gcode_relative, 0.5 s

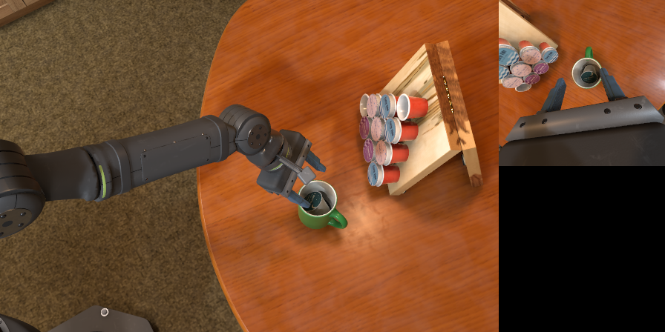R 482 -554 164, 1 -53 -85, -98 18 -12, 66. Camera 93 -617 1219, 35 16 -92, 26 -96 -7

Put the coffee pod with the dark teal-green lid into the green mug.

G91 G1 X-14.7 Y17.3 Z61.3 A-11.7 B-9.7 C1.0 S66.0
